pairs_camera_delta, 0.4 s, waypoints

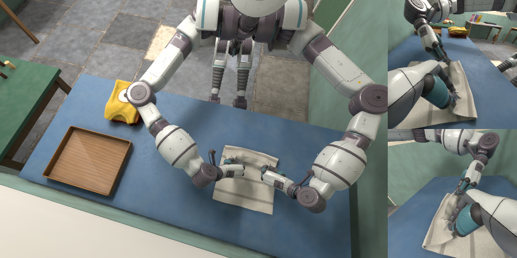R 205 163 992, 21 -20 96, 94 29 -15, 0, tips 22 50 152, 24 70 154, 9 56 78. L 374 197 978, 16 -21 96, 99 8 -15, 0, tips 22 -48 152, 25 -69 153, 9 -56 79. Base. Camera 1053, -2 -40 -92

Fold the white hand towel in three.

R: position x=-1 y=+7 z=+7 rotation rx=+1.5 ry=+0.0 rz=-0.2 thumb thumb_x=+2 thumb_y=+19 thumb_z=-7 index index_x=+3 index_y=-19 index_z=-7 middle middle_x=+0 middle_y=+0 middle_z=+1 | L: position x=-1 y=+8 z=+6 rotation rx=+1.4 ry=+0.6 rz=-0.2 thumb thumb_x=+2 thumb_y=-19 thumb_z=-7 index index_x=+3 index_y=+19 index_z=-8 middle middle_x=+0 middle_y=+0 middle_z=+0 | base forward=+0 left=+0 turn_left=+0.0
